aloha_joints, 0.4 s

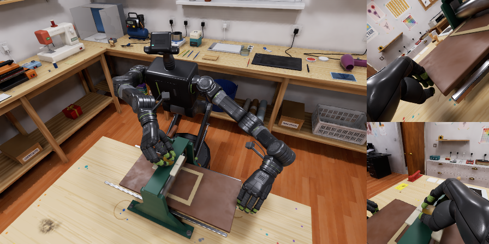R joints 121 -17 -85 40 -101 38 -113, 653 307 1080, 13 69 -71, 94 15 32, 17, tips 17 27 124, 21 51 124, 4 68 124, -12 61 121, -27 58 109. L joints 70 62 -18 58 95 -67 -43, 633 559 925, 42 -18 -89, -83 32 -45, 3, tips 15 -37 124, 20 -52 124, 4 -57 125, -12 -57 122, -28 -59 109. Torso joints 147. Camera 998 532 1589, -68 -33 -66, -41 91 -4
[1.218, 1.085, -0.307, 1.013, 1.656, -1.161, -0.757, 0.03, 0.015, -0.037, 0.124, 0.020, -0.052, 0.124, 0.004, -0.057, 0.125, -0.012, -0.057, 0.122, -0.028, -0.059, 0.109, 2.105, -0.300, -1.482, 0.691, -1.769, 0.655, -1.977, 0.18, 0.017, 0.027, 0.124, 0.021, 0.051, 0.124, 0.004, 0.068, 0.124, -0.012, 0.061, 0.121, -0.027, 0.058, 0.109, 0.147]

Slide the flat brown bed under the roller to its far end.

[1.236, 1.080, -0.388, 1.151, 1.678, -1.196, -0.701, 0.07, 0.015, -0.036, 0.124, 0.025, -0.061, 0.126, 0.004, -0.057, 0.126, -0.012, -0.057, 0.122, -0.027, -0.059, 0.109, 2.109, -0.298, -1.475, 0.690, -1.761, 0.663, -1.984, 0.02, 0.020, 0.064, 0.108, 0.020, 0.033, 0.115, 0.005, 0.057, 0.121, -0.011, 0.056, 0.119, -0.027, 0.058, 0.109, 0.144]
